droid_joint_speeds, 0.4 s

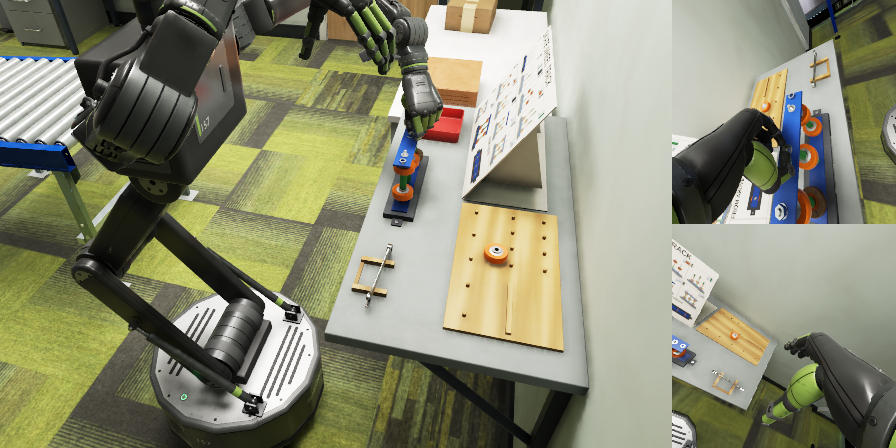R joints 125 36 -69 102 -87 110 -114, 404 -134 1282, 0 0 -100, 100 0 0, 96, tips 15 -12 123, 21 106 124, 4 106 125, -13 107 122, -28 104 102. L joints 107 61 -115 107 110 -44 -25, 464 209 945, 1 1 -100, -48 88 1, 2, tips 18 -34 106, 18 -58 108, 7 -45 63, -10 -42 57, -22 -41 51. Torso joints 400. Base. Camera 595 -816 1599, -22 71 -67, 96 27 -3

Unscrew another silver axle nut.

[0.00, 0.00, 0.00, 0.00, 0.00, 0.00, 0.00, 0.00, 0.000, 0.000, 0.000, 0.000, 0.000, 0.000, 0.000, 0.000, 0.000, 0.000, 0.000, 0.000, 0.000, 0.000, 0.000, 0.06, 0.06, -0.04, 0.47, -1.48, -0.10, 2.36, 1.00, -0.001, 0.003, 0.003, 0.000, -0.001, 0.002, 0.000, 0.000, 0.000, 0.000, 0.000, 0.000, -0.001, -0.002, -0.002, 0.000, 0.000, 0.000, 0.000]
